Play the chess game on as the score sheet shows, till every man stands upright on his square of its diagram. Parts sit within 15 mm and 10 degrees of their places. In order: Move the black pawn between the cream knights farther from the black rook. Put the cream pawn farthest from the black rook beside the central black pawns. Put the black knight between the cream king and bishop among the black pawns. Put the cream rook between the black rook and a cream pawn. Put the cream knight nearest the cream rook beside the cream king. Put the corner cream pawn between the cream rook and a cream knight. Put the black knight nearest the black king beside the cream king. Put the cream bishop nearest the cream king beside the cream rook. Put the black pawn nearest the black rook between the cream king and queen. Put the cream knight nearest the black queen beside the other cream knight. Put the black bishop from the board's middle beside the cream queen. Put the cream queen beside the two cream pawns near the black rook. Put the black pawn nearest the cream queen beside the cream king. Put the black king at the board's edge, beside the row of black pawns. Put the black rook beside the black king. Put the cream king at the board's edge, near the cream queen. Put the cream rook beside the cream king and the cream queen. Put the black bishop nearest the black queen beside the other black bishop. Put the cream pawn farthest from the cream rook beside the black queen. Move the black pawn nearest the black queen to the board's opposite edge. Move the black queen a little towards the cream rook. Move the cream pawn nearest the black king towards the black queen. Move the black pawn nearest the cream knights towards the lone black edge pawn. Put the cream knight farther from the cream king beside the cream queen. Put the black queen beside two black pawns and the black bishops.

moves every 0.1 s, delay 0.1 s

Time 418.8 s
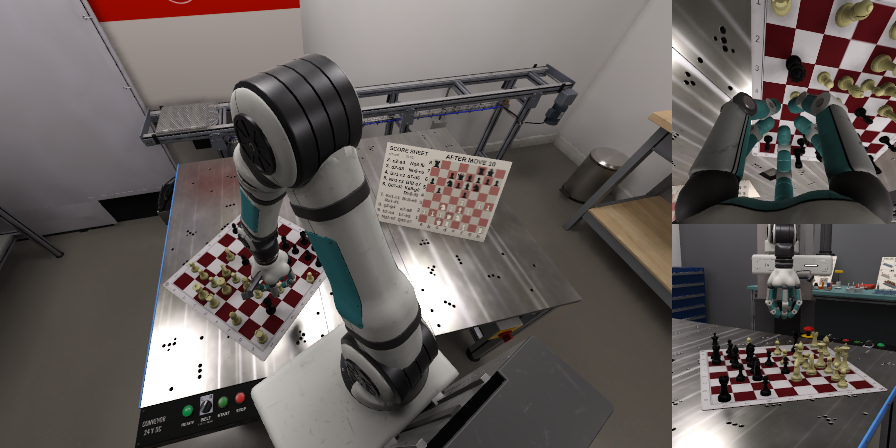C552 R465692351500600500478500598024t500480646i520493645m512517646r488517646l481494646e497540314

R538505535t500499501i500500501
R537512534t500497501
R530517527
R520520517
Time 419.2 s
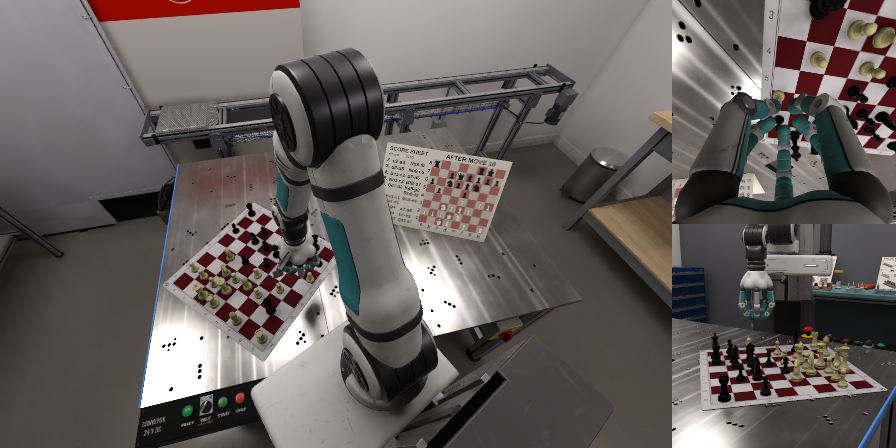C552 R480696364500600500478500598024t500480647i519494646m511516646r488516646l481494646e502543324

R511517509
hold
hold
hold
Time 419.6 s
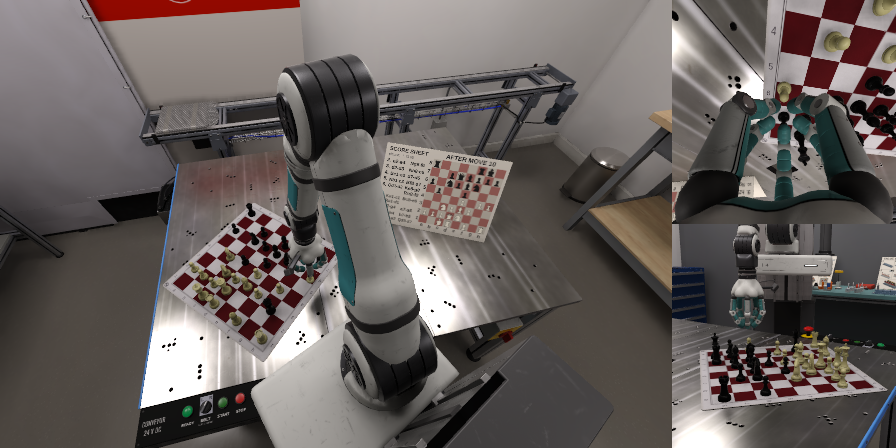C552 R482701367500600500478500598024t500480647i519494646m511516646r488516646l481494646e502546328

hold
hold
R501500500
R500500500
hold
